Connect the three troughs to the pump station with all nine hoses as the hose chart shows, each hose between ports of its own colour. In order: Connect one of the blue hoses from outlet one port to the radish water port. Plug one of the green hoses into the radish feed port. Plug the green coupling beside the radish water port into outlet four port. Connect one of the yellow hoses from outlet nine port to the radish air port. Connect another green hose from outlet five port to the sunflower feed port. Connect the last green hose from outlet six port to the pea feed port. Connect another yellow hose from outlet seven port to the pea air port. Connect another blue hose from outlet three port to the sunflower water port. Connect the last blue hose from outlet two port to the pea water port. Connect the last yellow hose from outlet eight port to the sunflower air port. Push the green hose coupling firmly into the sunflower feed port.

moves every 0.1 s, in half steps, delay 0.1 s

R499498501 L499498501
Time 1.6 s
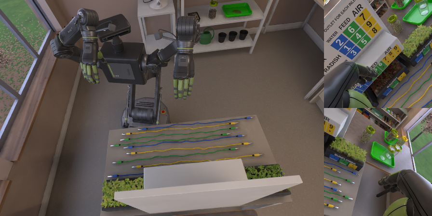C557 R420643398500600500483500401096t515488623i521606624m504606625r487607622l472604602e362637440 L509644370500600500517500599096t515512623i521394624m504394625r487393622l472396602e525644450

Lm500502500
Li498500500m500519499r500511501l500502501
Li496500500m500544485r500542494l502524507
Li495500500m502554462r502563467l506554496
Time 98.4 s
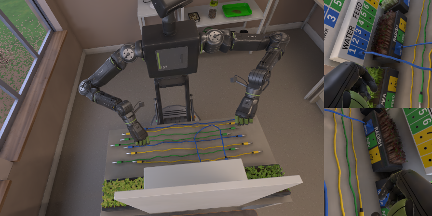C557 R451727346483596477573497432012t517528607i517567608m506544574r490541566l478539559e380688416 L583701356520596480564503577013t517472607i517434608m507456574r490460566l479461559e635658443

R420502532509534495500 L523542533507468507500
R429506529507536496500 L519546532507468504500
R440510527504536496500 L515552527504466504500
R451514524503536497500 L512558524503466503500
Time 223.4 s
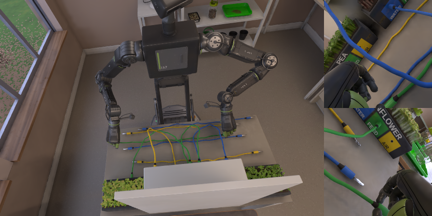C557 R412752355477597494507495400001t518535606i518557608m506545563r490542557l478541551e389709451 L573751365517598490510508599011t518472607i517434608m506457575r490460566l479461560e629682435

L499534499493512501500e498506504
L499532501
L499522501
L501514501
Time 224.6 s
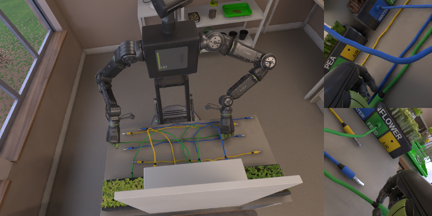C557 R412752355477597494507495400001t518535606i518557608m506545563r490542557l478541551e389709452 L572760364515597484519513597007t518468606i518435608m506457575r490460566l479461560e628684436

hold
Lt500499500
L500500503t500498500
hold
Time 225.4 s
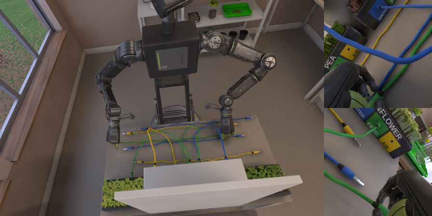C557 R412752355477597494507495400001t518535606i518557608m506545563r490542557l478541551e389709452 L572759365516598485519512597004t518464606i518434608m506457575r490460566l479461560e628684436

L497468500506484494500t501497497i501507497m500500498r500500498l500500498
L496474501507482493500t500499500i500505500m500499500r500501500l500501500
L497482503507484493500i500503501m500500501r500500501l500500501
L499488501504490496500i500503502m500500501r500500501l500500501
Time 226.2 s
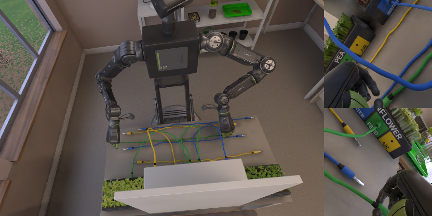C557 R412752355477597494507495400001t518535606i518557608m506545563r490542557l478541551e389709452 L572753365523597494505505600000t518463606i518443608m506457574r490460566l479461560e626686431

Lt500498500i500505499
Lt500497500i500503500
L500496500t500506500i499491500
L503484500503494503500t499511500i498486500
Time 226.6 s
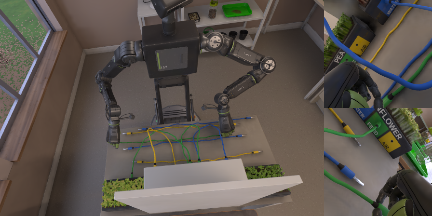C557 R412752355477597494507495400001t518535606i518557608m506545563r490542557l478541551e389709452 L572753365523597494505505600000t518461606i519448608m506457574r490460566l479461560e626686431

L507470502506488506500t500511500
L508464503507488507500
L507466502506490506500t500502500
L504480502503494503500
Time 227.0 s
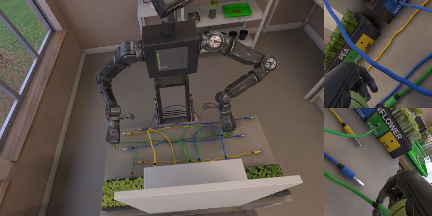C557 R412752355477597494507495400001t518535606i518557608m506545563r490542557l478541551e389709452 L573748365519598498498502600011t518472606i517434608m506457574r490460566l479461560e627683431

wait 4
L500500500
hold
hold
L499498501
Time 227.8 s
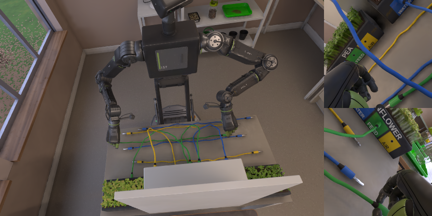C557 R412752355477597494507495400001t518535606i518557608m506545563r490542557l478541551e389709452 L573746365518598500496501600012t517472606i517434608m506457574r490460566l479461560e628682431

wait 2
L499516499490500501500
L494536497480502499500
L493546498479504498500
L493546498480504499500
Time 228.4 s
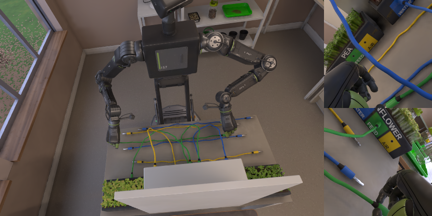C557 R412752355477597494507495400001t518535606i518557608m506545563r490542557l478541551e389709452 L573749365518598493496508600012t517472606i517434608m506457574r490460566l479461560e627685432

L496542501
L499534501
L500524500
L501516501
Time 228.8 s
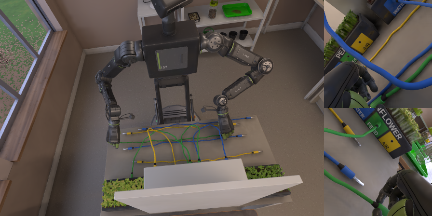C557 R412752355477597494507495400001t518535606i518557608m506545563r490542557l478541551e389709452 L572759364518597485498516599012t517472606i517434608m506457574r490460566l479461560e625690434

L500508503
hold
hold
L501502501t501496501i501505500
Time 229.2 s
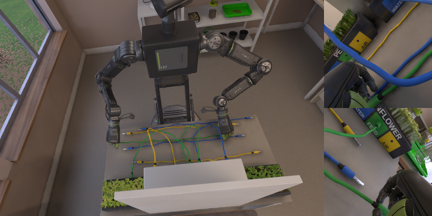C557 R412751355477597494507495400001t518535606i518557608m506545563r490542557l478541551e389709452 L572760364518597484498517599011t517472605i517434608m506457574r490460566l479461560e625691434

L501500501
hold
L500500503t500498500i499500500
Li500499500
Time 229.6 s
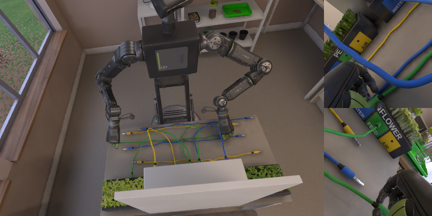C557 R412752355477597494507495400001t518535606i518557608m506545563r490542557l478541551e389709452 L572760364518597484498516599007t518468606i518436608m506457574r490460566l479461560e625691434

Lt500498500
Lt500498500
L500498503t500498500
L499486501501500499500t500498500e504490493
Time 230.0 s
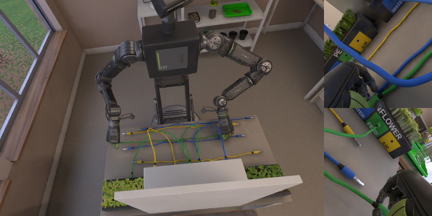C557 R412752355477597494507495400001t518535606i518557608m506545563r490542557l478541551e389709452 L572760364518597484498516599005t518466606i518435608m506457574r490460566l479461560e625691434

L499474501503500497500
L497464500510500493500
L494464500517500492500t500503500i500501500
L496476498513500493500t500499498i500505498m500500499r500500499l500500499
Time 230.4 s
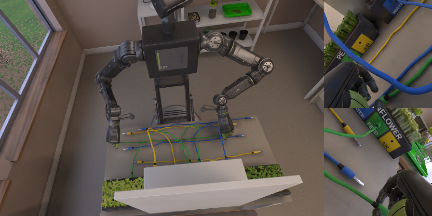C557 R412751355477597494507495400001t518535606i518557608m506545563r490542557l478541551e389709452 L571755364521597490498511599003t518464607i518435608m506457574r490460566l479461560e625689432

L499490501t500499500i500505500m500499500r500500499l501500500
Lt500498500i501505500m500500501r501500500
Li501504501m500500501r500500501
Lt500499500i501505500
